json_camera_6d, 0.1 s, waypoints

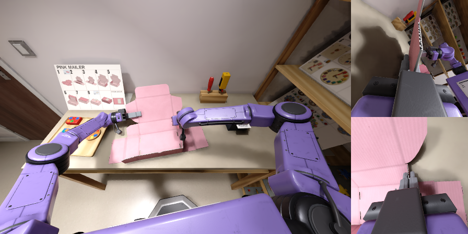R 11 23 697, -19 9 98, 97 -14 21, 7. L -220 -19 715, 97 -18 14, 15 6 -99, 7. Base. Camera 620, 0 -64 -77
{"right": {"position": [0.011, 0.023, 0.697], "rotation": [-0.154, -0.986, 0.059, 0.969, -0.139, 0.205], "gripper": 0.007}, "left": {"position": [-0.220, -0.019, 0.715], "rotation": [-0.164, -0.983, -0.089, 0.154, 0.063, -0.986], "gripper": 0.007}, "base": [0.000, 0.000, 0.000]}

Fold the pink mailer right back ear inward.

{"right": {"position": [0.000, 0.025, 0.696], "rotation": [-0.157, -0.986, 0.060, 0.986, -0.160, -0.041], "gripper": 0.000}, "left": {"position": [-0.220, -0.019, 0.715], "rotation": [-0.170, -0.981, -0.090, 0.145, 0.066, -0.987], "gripper": 0.000}, "base": [0.000, 0.000, -0.001]}
